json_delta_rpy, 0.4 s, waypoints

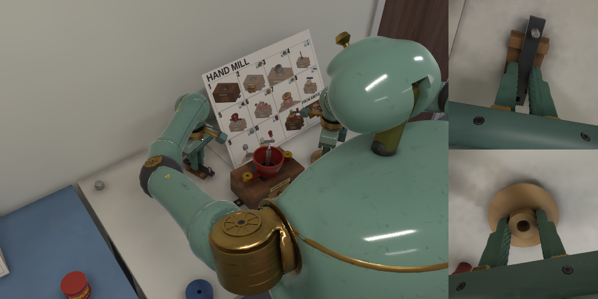R 459 -245 825, 0 1 -100, 70 -71 0, 31. L 605 113 830, 0 0 -100, -44 90 0, 14. Base. Camera -238 424 1731, 66 -31 -69, -45 -89 -2

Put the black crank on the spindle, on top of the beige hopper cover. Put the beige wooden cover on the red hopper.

{"right": {"position": {"x": -1.7, "y": 26.3, "z": 56.4}, "grip": 0.00}, "left": {"position": {"x": -28.1, "y": 21.2, "z": 43.5}, "rotation": {"roll": 0.0, "pitch": -0.1, "yaw": 0.0}, "grip": 0.00}, "base": {"forward": 0.0, "left": 0.1, "turn_left": 0.0}}
